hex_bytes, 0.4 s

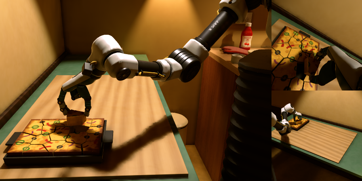R -184 342 710, 0 100 1, -97 0 23, 52, tips 15 13 124, 24 79 125, 7 80 125, -10 42 56, -22 42 51. Base. Camera 439, 0 36 93, 100 -1 0

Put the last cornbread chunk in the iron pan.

7FB8078048008008009D38008008008008008008008008008008008008008008007F3816828
